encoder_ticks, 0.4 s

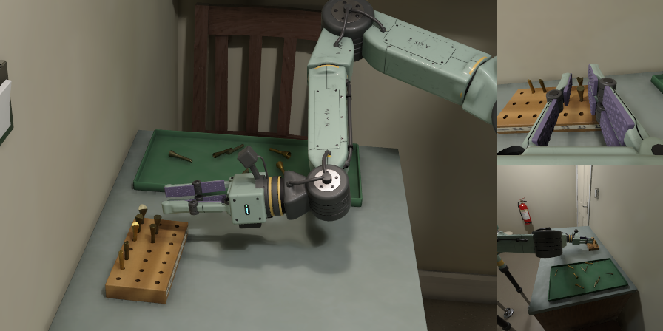R joints 35 102 -113 128 5 -88 -59, 803 144 87, 99 -2 -16, -3 -100 -9, 22. Torso joints 604. Base. Camera 635 1270 790, 4 -87 -49, -100 -7 4
2447,3207,764,3506,2102,1041,1373,22,604,0,0,2048

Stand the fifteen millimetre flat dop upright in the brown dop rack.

2533,3221,901,3535,2319,1122,1353,22,604,0,0,2048
